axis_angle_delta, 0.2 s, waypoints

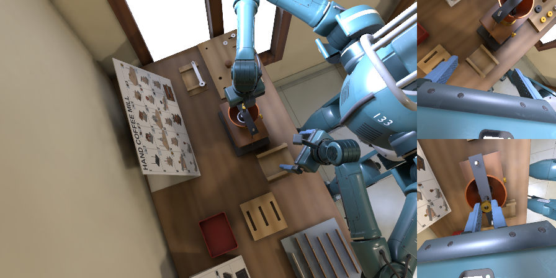R 393 -182 230, 0 1 -100, -100 0 0, 21. L 317 17 238, 28 -41 -87, -82 -58 0, 110. Base. Camera 576 215 1241, -3 -31 -95, -93 37 -9

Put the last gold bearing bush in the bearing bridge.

right position: 0.0 0.0 -0.5; gripper: 0.9
base: 0.0 0.0 0.0
